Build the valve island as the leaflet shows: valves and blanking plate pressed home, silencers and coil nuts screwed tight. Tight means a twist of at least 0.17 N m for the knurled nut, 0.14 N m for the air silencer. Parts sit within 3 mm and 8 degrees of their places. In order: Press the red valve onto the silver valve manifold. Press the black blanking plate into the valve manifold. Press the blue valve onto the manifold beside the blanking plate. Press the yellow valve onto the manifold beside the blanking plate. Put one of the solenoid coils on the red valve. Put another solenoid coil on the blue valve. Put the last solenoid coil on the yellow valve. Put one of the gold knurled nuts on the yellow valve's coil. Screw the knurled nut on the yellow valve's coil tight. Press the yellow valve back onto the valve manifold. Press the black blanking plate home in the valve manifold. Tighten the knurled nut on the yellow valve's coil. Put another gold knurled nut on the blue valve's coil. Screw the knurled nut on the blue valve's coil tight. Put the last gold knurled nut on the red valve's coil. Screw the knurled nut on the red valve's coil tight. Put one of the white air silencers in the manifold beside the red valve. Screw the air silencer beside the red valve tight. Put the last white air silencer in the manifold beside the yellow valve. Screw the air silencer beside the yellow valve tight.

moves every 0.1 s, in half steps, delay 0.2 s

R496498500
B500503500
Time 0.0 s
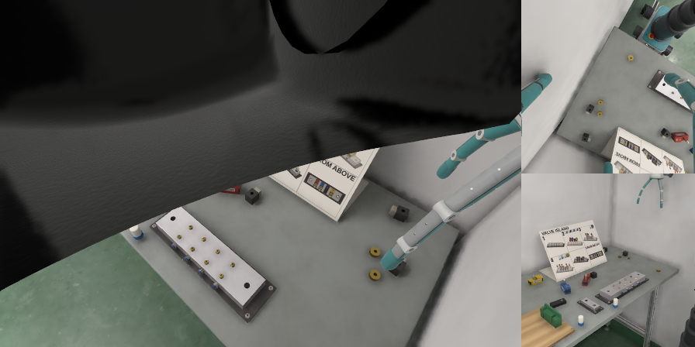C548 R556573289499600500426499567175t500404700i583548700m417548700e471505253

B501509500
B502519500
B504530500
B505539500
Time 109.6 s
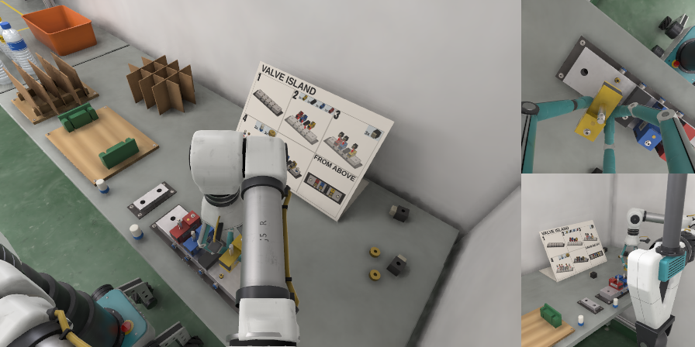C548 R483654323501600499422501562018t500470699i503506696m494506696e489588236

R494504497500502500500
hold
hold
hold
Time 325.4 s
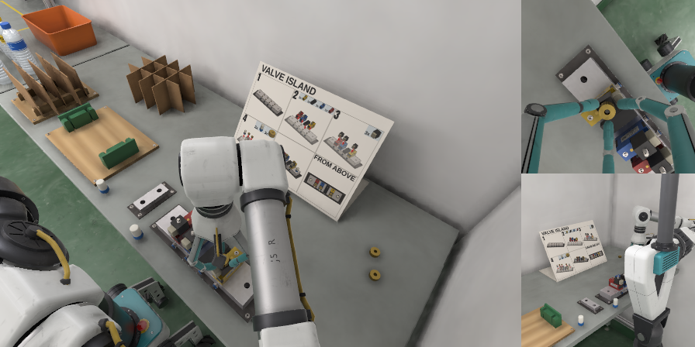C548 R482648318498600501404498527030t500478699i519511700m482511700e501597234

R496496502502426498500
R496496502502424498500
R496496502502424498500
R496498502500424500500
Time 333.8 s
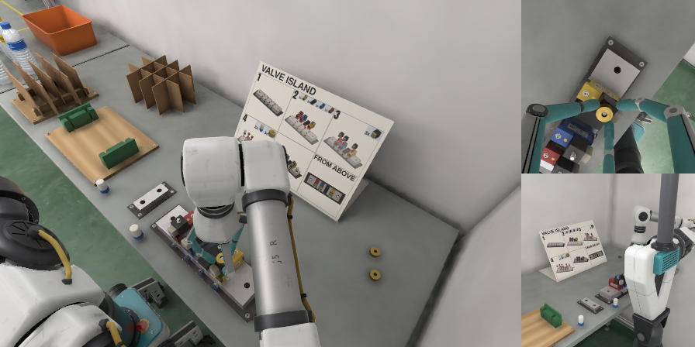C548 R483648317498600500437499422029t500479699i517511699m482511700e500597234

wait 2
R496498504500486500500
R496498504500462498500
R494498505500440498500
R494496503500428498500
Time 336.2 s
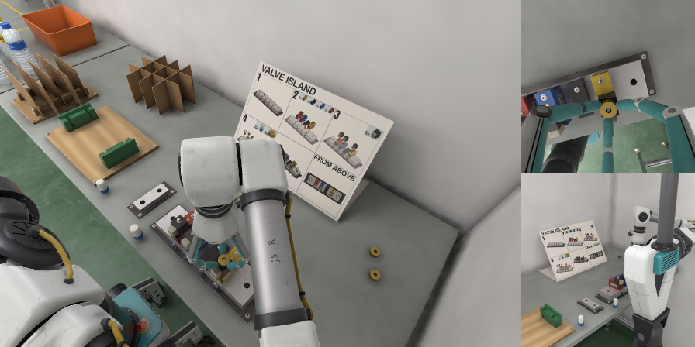C548 R482648318499600500502500400023t500482700i516510700m487507700e501599234

Rt500503500i497498499m503499499
R496496504t500507499i492495498m506496497
Rt500505499i493496498m505497498
Rt500505499i493495498m506496498
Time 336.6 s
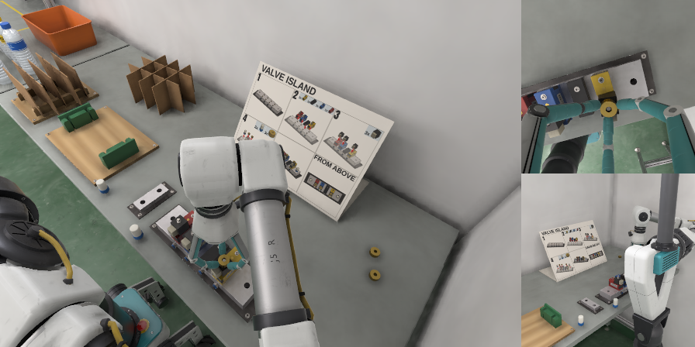C548 R482648318499600500502500400021t500482699i517510700m489507699e501599234

Rt500506498i492495497m507496497
Ri491494497m508495497
hold
Ri492494497
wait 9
R496496504500506500500
R496496504500514500500
R496496502500522500500
R496496502500524500500
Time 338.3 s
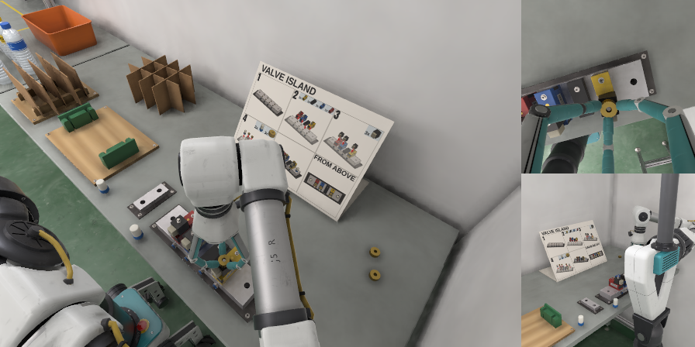C548 R482648318499600500500500400020t500483699i516510699m489507699e501599235

R496496502500526500500
R496496504500526500500i490496497m507495497
R496496504498528500500
R496496504498526500500t500506498i488497496m506494497
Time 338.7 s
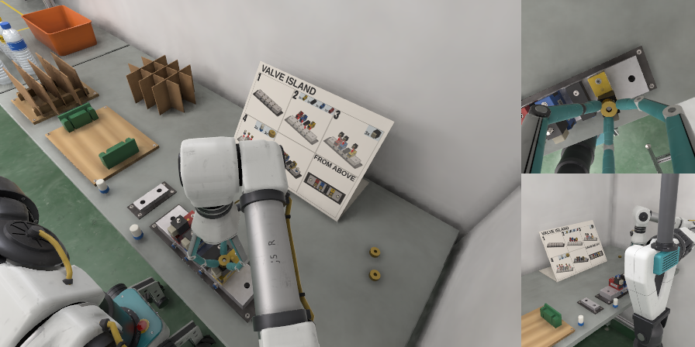C548 R482648318498600500486500401020t500483699i517509699m490507699e501598234

R496496502498526500500t500507498i486496496m507493497
R496496502500526498500i484496495m508492496
R496496502500528498500t500508498i483495495
R496496502500528500500i483496495
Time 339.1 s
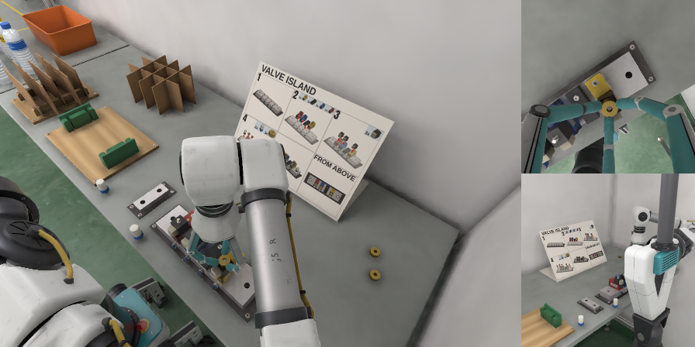C548 R482648318498600500470499405019t500484699i518509700m491507699e501600235

R496496502500524500500i483497495
R496496500500518500500
R494496503500512500500
R496496502500510500500m507491496
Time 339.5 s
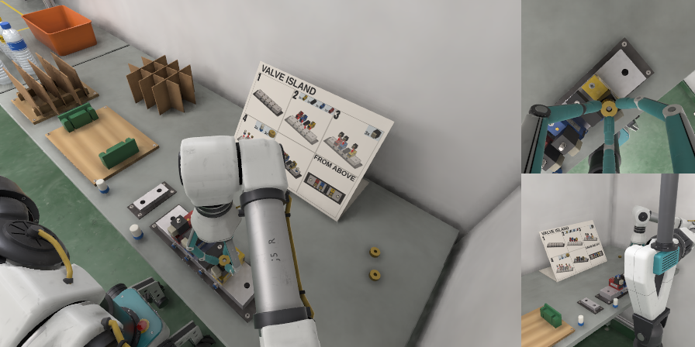C548 R482648318499600500456499410020t500483699i518508699m491507699e501599234

R496498502500510500500i490492496m506491497
R496498502500510500500
R496496502498510500500
R496496504498508500500
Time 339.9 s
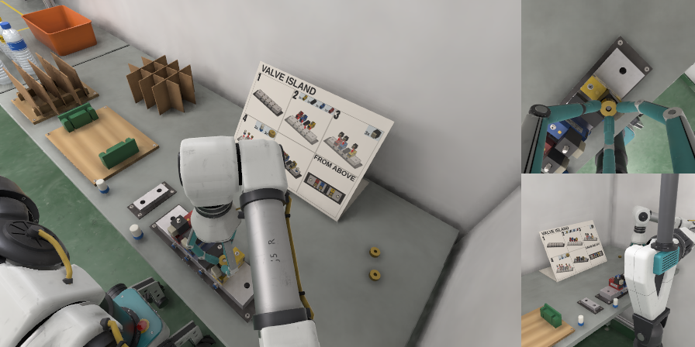C548 R482648318499600500450500413018t500482699i514511699m491507698e501598234

R498498504500508500500
R496498502500498500500t500510497i489492496m504491497
hold
hold
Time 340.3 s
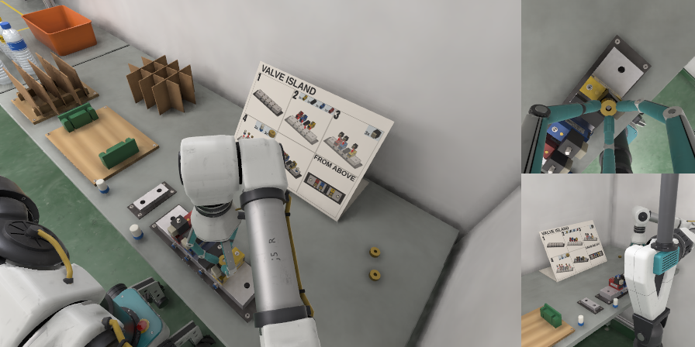C548 R482648318498600500446499416018t500482699i515511699m491507699e501599235

R498496502
hold
R496496502t500505498i495496498m503497499
Rt500499500i500499500m502503500
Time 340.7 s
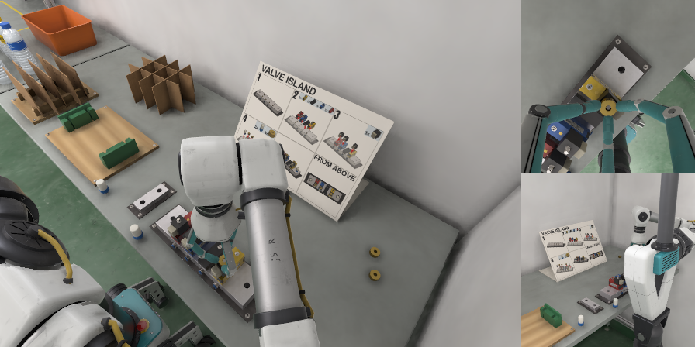C548 R482648318498600500448499415019t500482699i515511699m489503698e501599235

Ri501500500m501504500
R496498502t500498500i501501500m500503500
Rt500498500i502501500m499503500
Rt500498500m498502500
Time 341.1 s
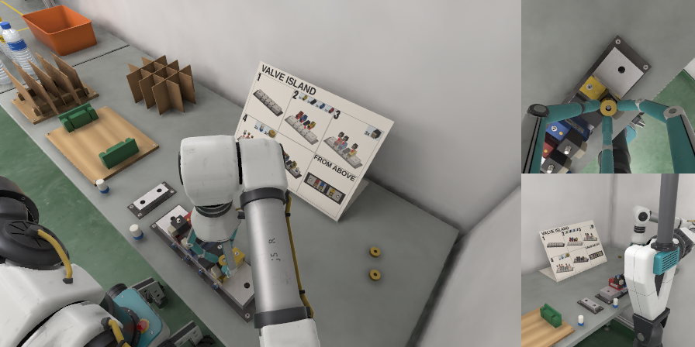C548 R482648318498600500448499415022t500480699i516512699m489506699e501599235

Ri501500500
Ri500499500m495503500
Ri500499500m495503501
Rm495502501
Ri501499500
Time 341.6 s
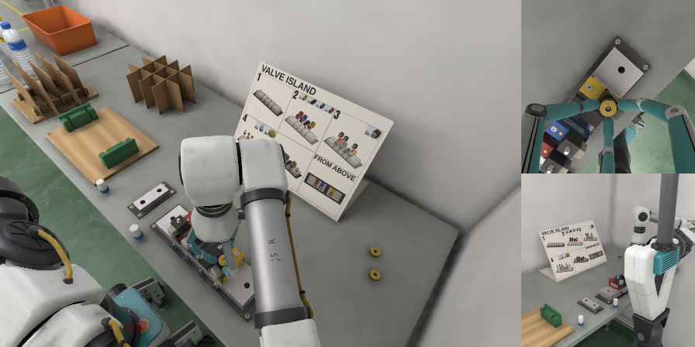C548 R482648318498600500448499415028t500478699i518512699m485509699e501599235

hold
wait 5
R496496502500488500500
R496496502500466500500
R496496502500448500500
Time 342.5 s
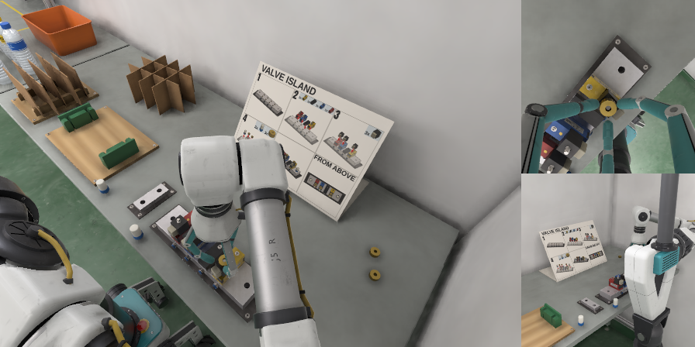C548 R482648318498600500448499415030t500478699i519511699m482510700e501600235

R496498502502438498500
R498498504502436498500
R496496502500436498500
R496496504500448500500
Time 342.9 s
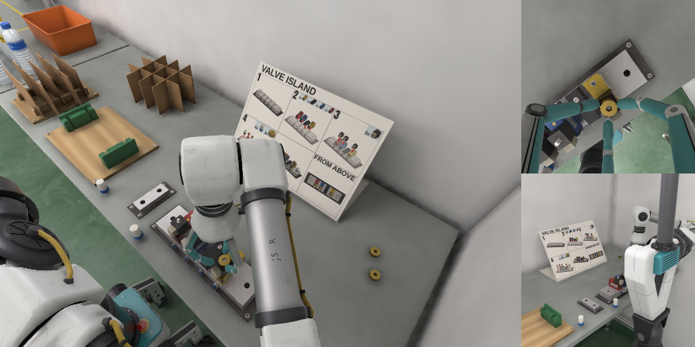C548 R482648318499600500477499403030t500478699i519511699m482510700e501599235

R498496504500470500500
hold
hold
hold
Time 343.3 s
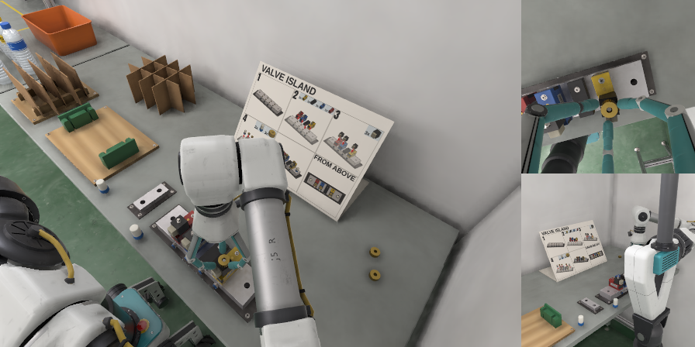C548 R482648318499600500505500400030t500478699i519511699m482510700e501600235

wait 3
Rt500505500i496498500m505498500
hold
Rt500505500i496498500m505497500
Rt500499500i499500500m504497500
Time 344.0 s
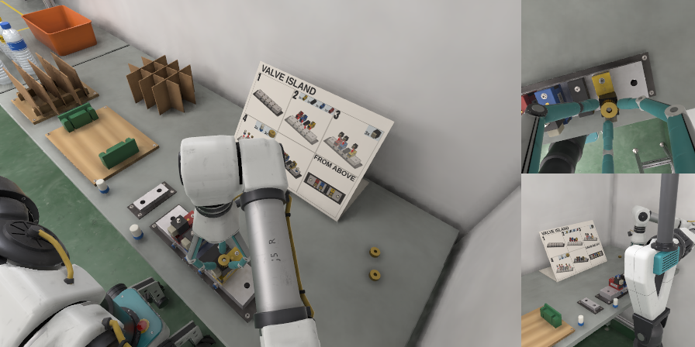C548 R482648318499600500505500400025t500481699i517510700m484509700e501600235

Rt500499500m504497500
Rt500505498i494497498m505497498
Rt500513496i485491494m514492494
Rt500517494i480488492m519489491
Rt500516495
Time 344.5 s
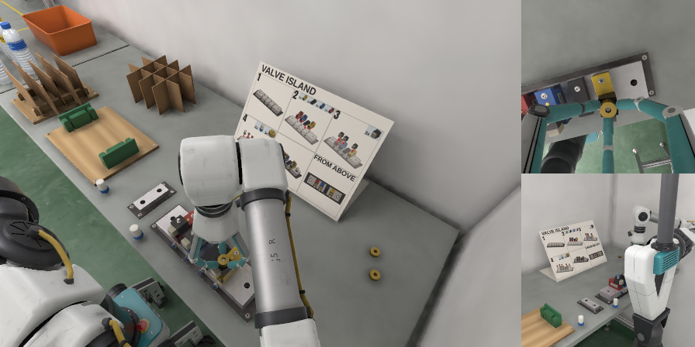C548 R482648318499600500505500400019t500483699i515510699m489507699e501600235

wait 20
R496496502500504500500
R496496502500514500500
R496496502500522500500
R494496505500526500500
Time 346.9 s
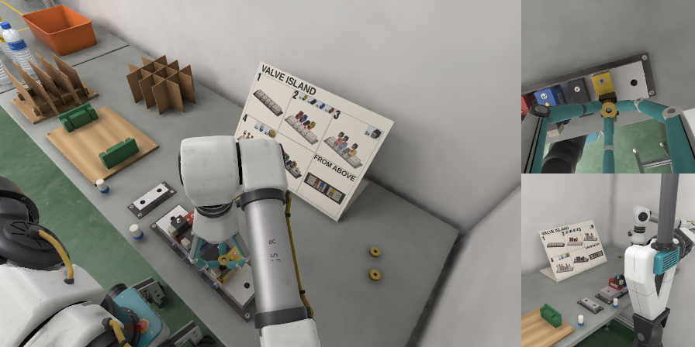C548 R482648318499600500503500400019t500484699i515510699m489507699e501600235

R494496505500526500500
R496496504500526500500t500516495i478489492m516487492
R496496502500526500500t500518494i475488490m518484491
R496496502498526500500t500520493i471487488m520482489
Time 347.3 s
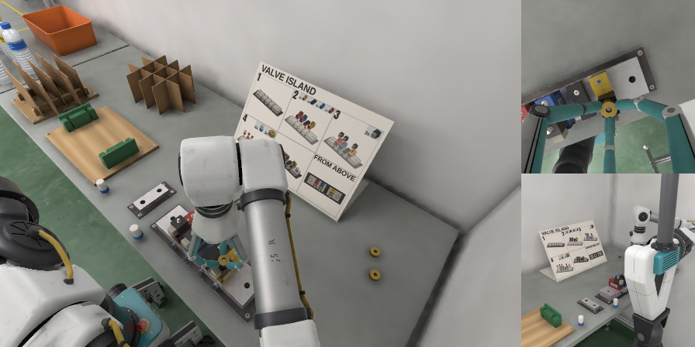C548 R482648318499600500488500401019t500484699i516508699m491509699e501600235

R496496502498526500500t500521493i469487487m521481489
R496496504500524500500i469488487m519481489
R496496502500518500500t500520493
R496496502500514500500
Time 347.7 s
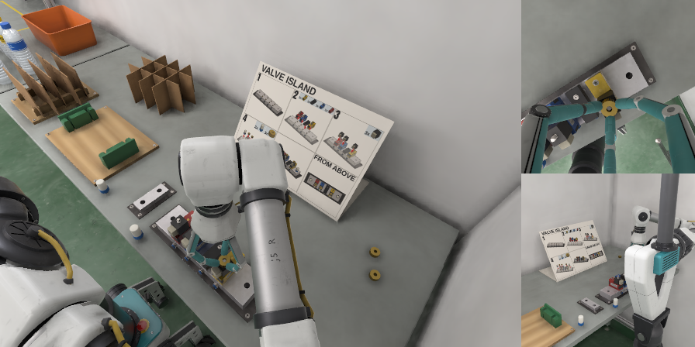C548 R482648318498600500473499404018t500485699i518508700m492508698e501600235

R498496502500510500500i468489487m519483490
R496496502500510500500
R496496502500510500500i467490487
R496498504500510500500
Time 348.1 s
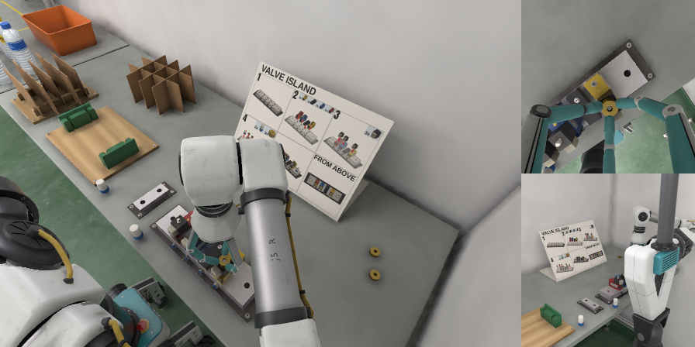C548 R482648318498600500465499406018t500485698i518508700m492507698e501599235

R496496502498510500500
R496496502500510500500
R496496502500498500500
Rt501519493i466490487m518483491
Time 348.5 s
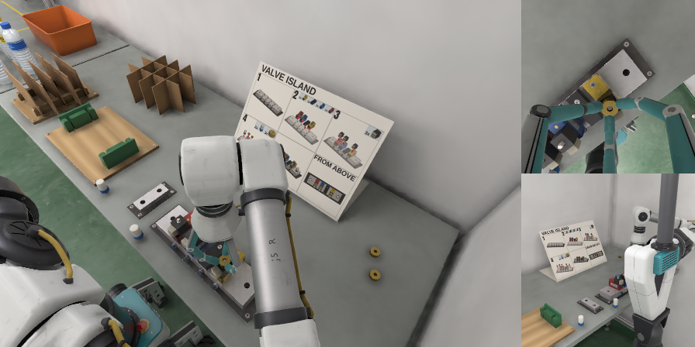C548 R482648318498600500460499408018t500485698i518509700m492507698e501600235

hold
hold
hold
R496496502500500500500t500510497i483494495m509492496
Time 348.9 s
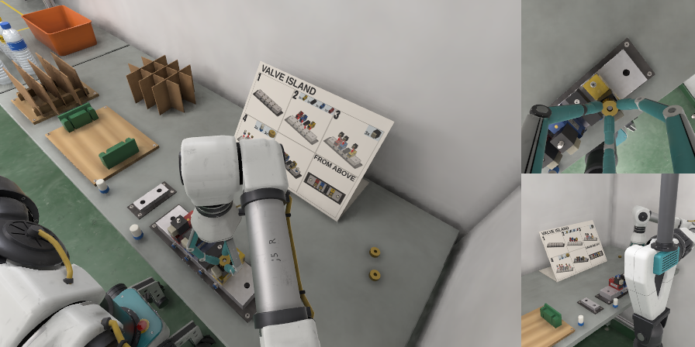C548 R482648318498600500462499407018t500485698i517510700m492507698e501600235

Rt500501500i500500501m500500501
Rt500499500i501500500m499500500
Rt500498500i501501500m498500500
Rt500498499i501501499m498500499
Rt500498499i501502499m498501499
Rt500498500
Rt500499500i499500500m499501500
Rt500499501i498499500m495502501
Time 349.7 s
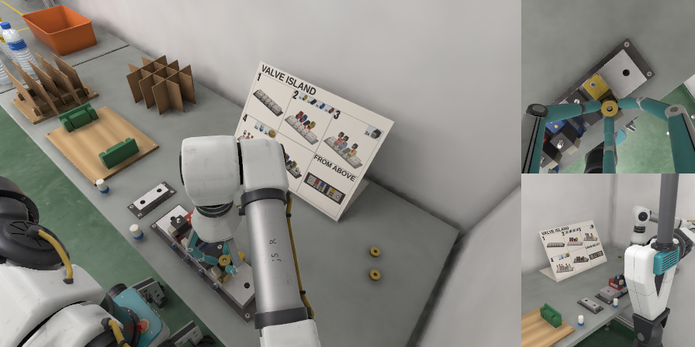C548 R482648318498600500462499407026t500481698i520512700m488508698e501599235

Rt500499501m494502501
Rt500499501i499499500
hold
hold
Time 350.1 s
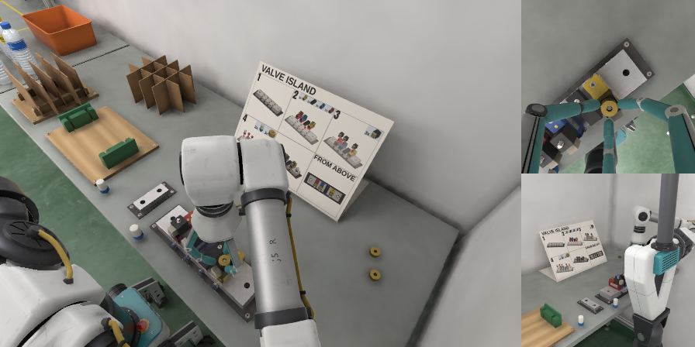C548 R482648318498600500462499407029t500479699i519511700m483511699e501599235

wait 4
R496498502500492500500
R496498502500476500500
R496496502500464498500
R496496504500456498500
R496496504500456500500
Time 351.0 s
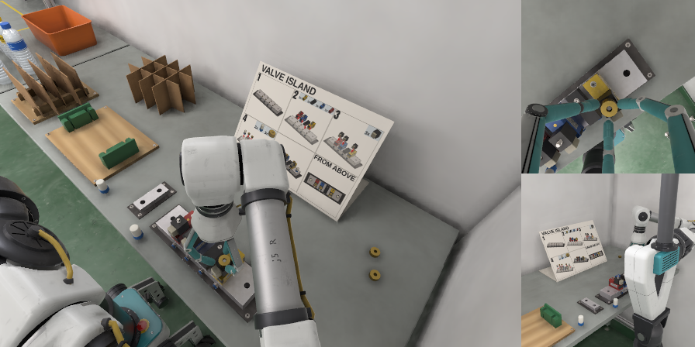C548 R482648318498600500470499405029t500479699i519511700m483511699e501600235

R496498502500456500500
R496498502502464500500
R496498502502478500500
R496496502
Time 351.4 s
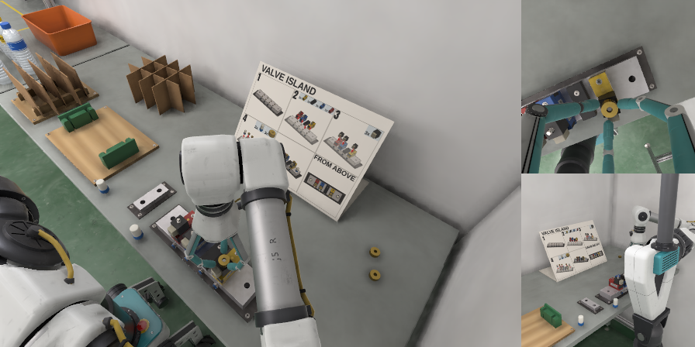C548 R482648318498600500496500400029t500479699i519511700m483511699e501600235

R496496502500498500500
Rm499500501
hold
Rm499500500
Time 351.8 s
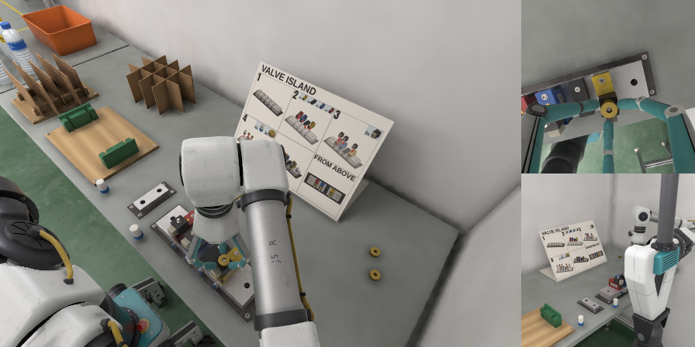C548 R482648318498600500503500400030t500478699i519511700m481511699e501599234

hold
Rt500499500
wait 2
Rt500505500i495497500m504498500
Rt500505500
Rt500505500i495497500m504498500
Rt500499500i500500499m504498500
Rt500499500m504498500
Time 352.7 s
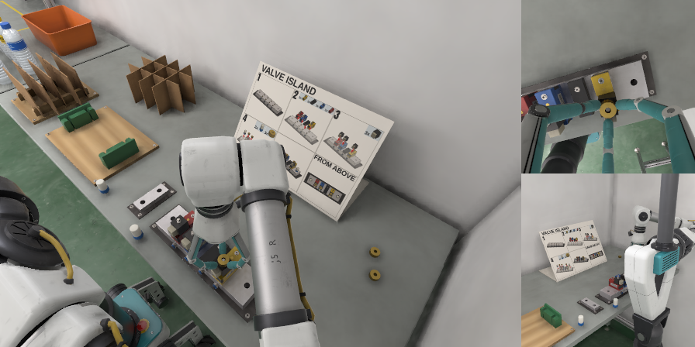C548 R482648318499600500503500400023t500482700i516510700m485509699e501599234

Rm504498500
Rt500502500i499499500m501499500
Rt500512496i485491495m513492494
Rt500519493i477486491m522487490
Rt500516494i480488492m519489492
Rt500518494i477486490m522487490
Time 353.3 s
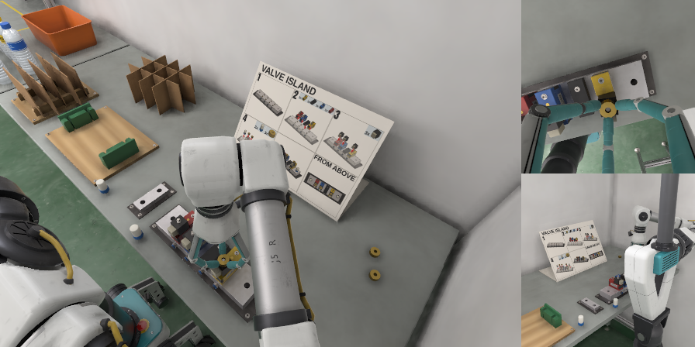C548 R482648318498600500503500400019t500483699i515510699m489507699e501599234

Rt500521492i474483487m525484487
hold
Ri474483488
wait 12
R496496504500504500500
R496496504500514500500
R496496504500522500500
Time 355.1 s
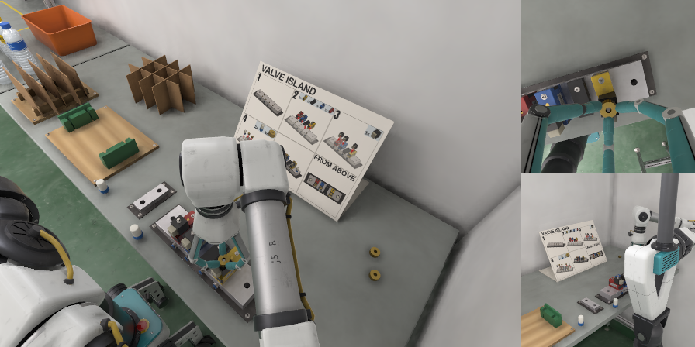C548 R482648318498600500503500400018t500484698i513511699m490507698e501599234

R496496504500526500500
R496496502498526500500
R496496502498526500500t500523491i470481485m527480485
R496496504500526500500t500526489i465480482m529478483
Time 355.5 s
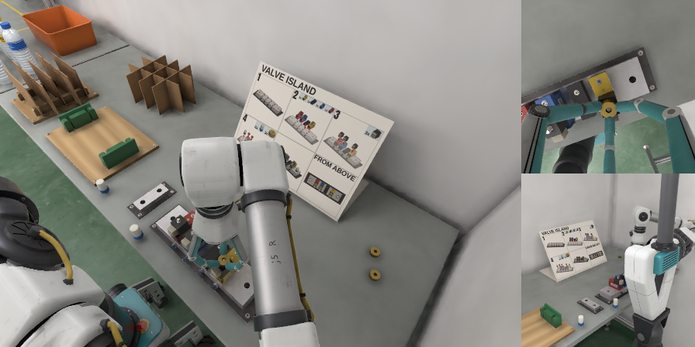C548 R482648318498600500489500401018t500484698i514510699m491508698e501599234

R496496504500528500500t500529488i461479479m531475481
R494496503500528500500i460479479
R494496503500524500500
R496494502500518500500i459481479m527473482
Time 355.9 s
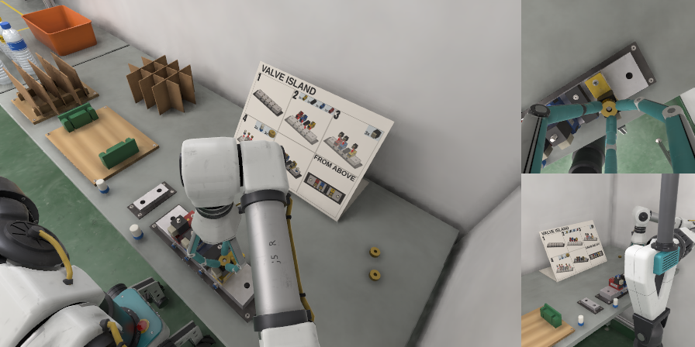C548 R482648318498600500473500404017t500484698i516509699m494509698e501599234

R496494502500512500500i458483479m525472482
R496496502498510500500
R496496502498510500500i456484479m524471483
R496496502500500500500
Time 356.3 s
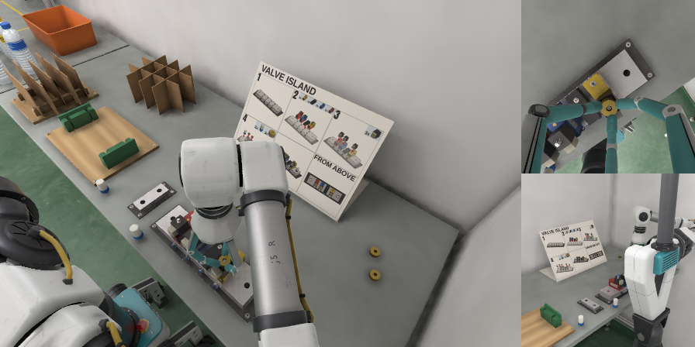C548 R482648317498600500464500407017t500484698i517508699m495509697e501598234

hold
Rt501529488i466476481m523471483
Rt500522491i489479491m526487485
hold
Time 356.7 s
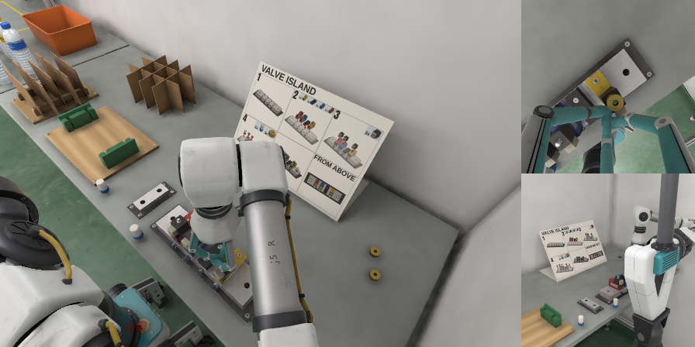C548 R482648317498600500465500406004t500494694i487508690m501497693e500597233

Rt500522492i488482491
Rt500517494i491484493m520489489
Rt500503500i506492501m503499498
Rt500488504i523502506m485509504
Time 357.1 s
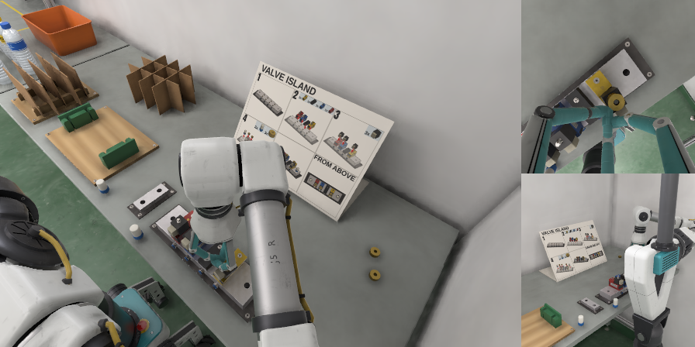C548 R482648317498600500464500407002t500495695i488509692m502498694e500597233

Rt500484504i528506507m479512505
Rt500487503i525504506
R496498504i515502503
Ri510498503m497502501
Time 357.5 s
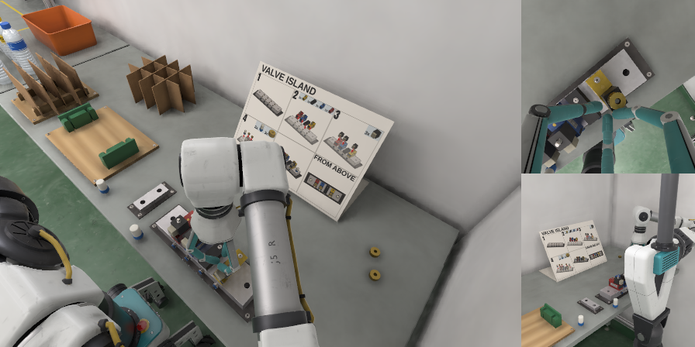C548 R482648317498600500464499407024t500480699i510514698m484509699e500597233

Ri509496502
Ri508495502
Ri507493501
Ri504491501
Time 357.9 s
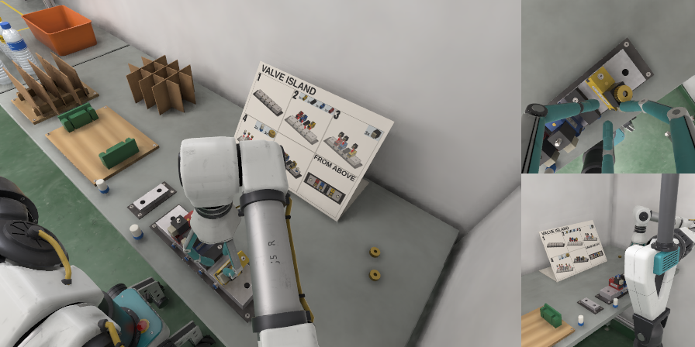C548 R482648317498600500464499407033t500479699i520516700m481510700e501598234

Ri502491500
Ri500491500
Ri498491500
Ri497490499
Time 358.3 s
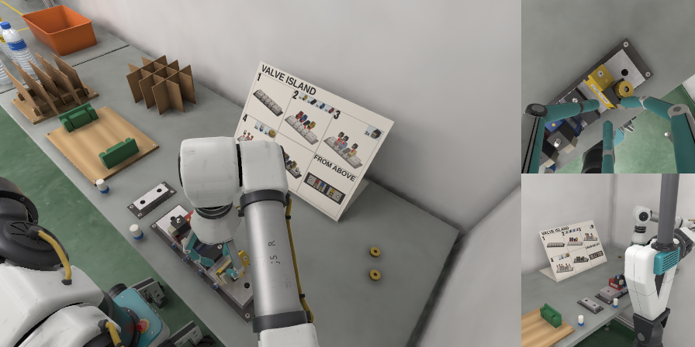C548 R482648317498600500464499407034t500479699i523514700m481510700e501598234

Ri497490499
Ri496490499
Ri495489499
Ri495489498
Ri494489498
